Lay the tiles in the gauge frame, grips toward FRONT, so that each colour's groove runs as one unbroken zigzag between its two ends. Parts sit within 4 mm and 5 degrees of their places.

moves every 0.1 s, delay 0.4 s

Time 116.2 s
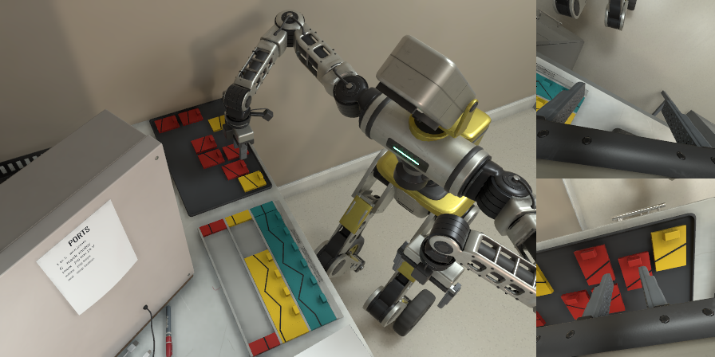C553 R479778490499600499540499408038e516712550 L582746364500600500568500427110e645710333

R486501550
R489503544
R491506535
R494508524
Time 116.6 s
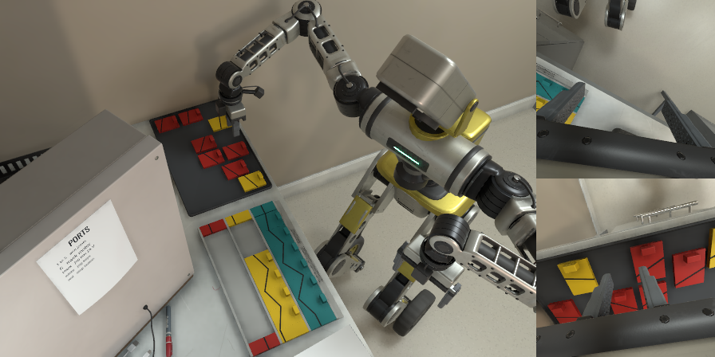C553 R472778513499600499540499408038e528707555 L582746364500600500568500427110e645710333

R497507514
R499504506
R499501502
hold
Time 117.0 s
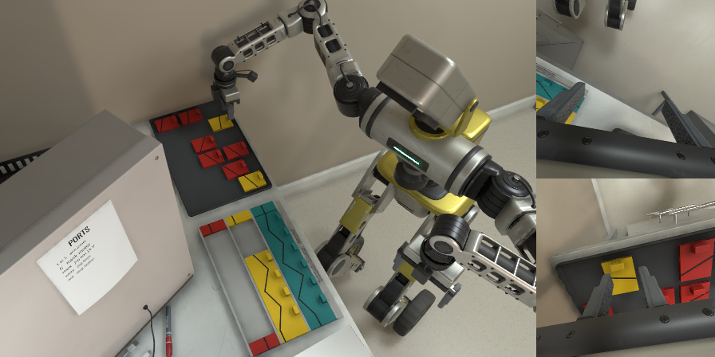C553 R468780531499600499540499408038e533706557 L582746364500600500568500427110e645710333

hold
hold
hold
R500500499
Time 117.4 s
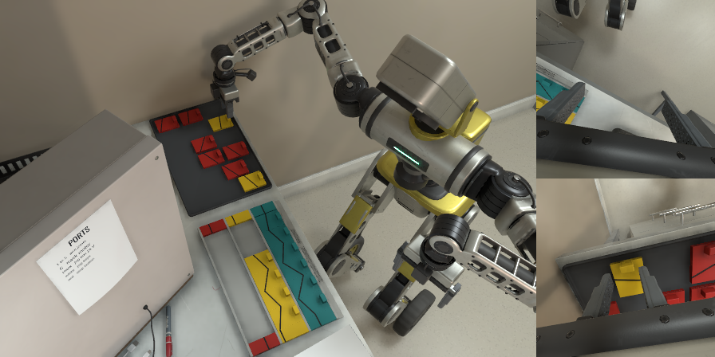C553 R467781534499600499540500408038e533706557 L582746364500600500568500427110e645710333

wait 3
R500506500
R501511499
R501513500
R500513500
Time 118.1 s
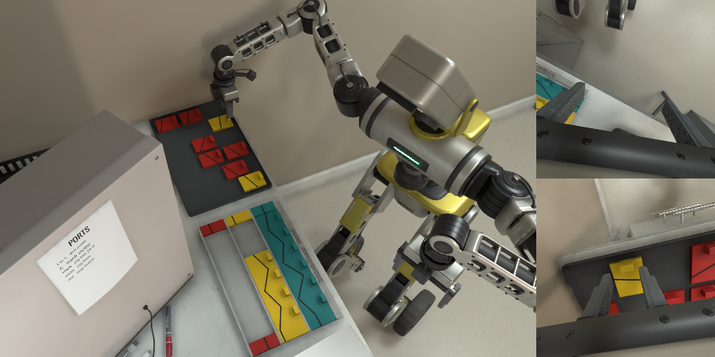C553 R467781534499600499540500408038e533706557 L582746364500600500568500427110e645710333

R500510500
R500507500
hold
R500501500
